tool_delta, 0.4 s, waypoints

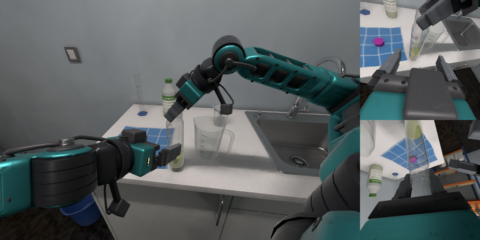R -16 199 384, -55 79 28, -45 0 -89, 45. L -54 243 287, 42 45 79, 90 -7 -43, 94. Camera 441, 0 51 86, 100 0 0

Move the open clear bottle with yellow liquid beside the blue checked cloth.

R511532491494499493490 L482496528492513512500
